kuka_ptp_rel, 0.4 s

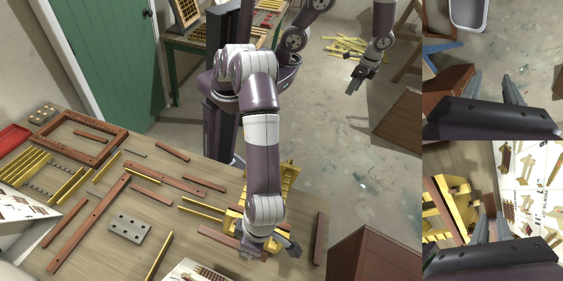R joints 35 58 -1 75 0 45 118, 490 -493 217, 5 -4 -100, 45 -89 6, 20. L joints 27 19 9 126 0 26 -28, 333 328 274, 0 0 -100, 0 100 0, 44. Torso joints 829. Base. Camera 549 -688 845, -50 43 -75, 64 77 2

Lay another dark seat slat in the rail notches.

R: PTP_REL {A1 -8.27, A2 -14.96, A3 3.40, A4 15.70, A5 -4.85, A6 -5.31, A7 11.80}
R: GRIP(0.4)
L: PTP_REL {A1 -0.01, A2 0.04, A3 -0.01, A4 -0.05, A5 -0.01, A6 0.03, A7 0.02}
